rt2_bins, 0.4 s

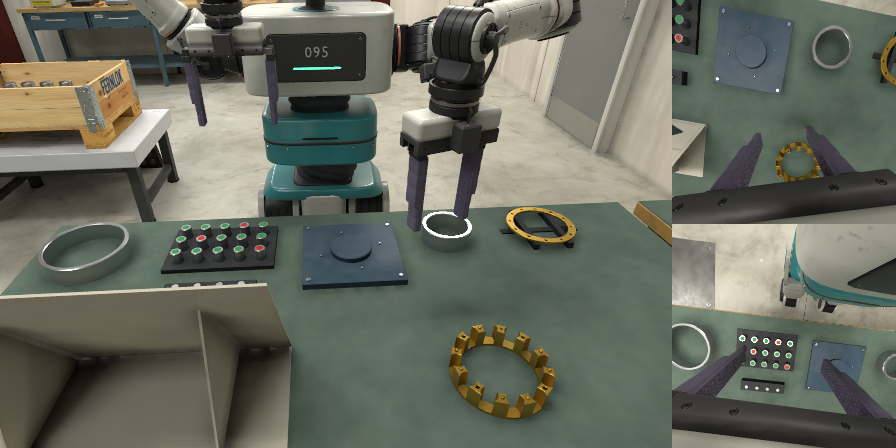R 263 -154 1126, 0 0 -100, 0 100 0, 128. L 521 186 1052, -1 -1 -100, -35 93 0, 74. Base. Camera 1078 24 1405, -84 1 -55, 2 100 -2

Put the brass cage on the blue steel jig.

0 128 128 128 128 128 128 0 165 173 98 128 127 168 154 128 128 128
